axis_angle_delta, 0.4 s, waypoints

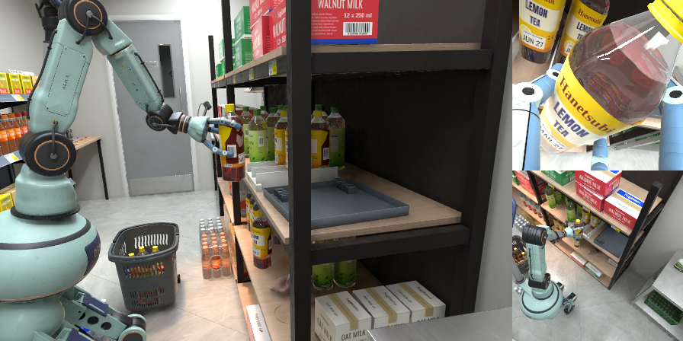R 494 84 1052, 92 -25 -31, -26 -97 0, 91, tips 0 -46 154, 44 36 151, -48 33 152. Base. Camera 292 -1009 1204, 24 94 -24, 97 -26 -4

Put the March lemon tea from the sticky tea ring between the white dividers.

position: 2.4 0.2 1.7; rotation: 0.01 -0.01 1.00 11.3; gripper: 7.6; thumb: 0.0 2.9 -0.5; index: -0.9 -1.9 0.1; middle: 1.4 -1.9 0.0
base: 0.0 0.0 0.0
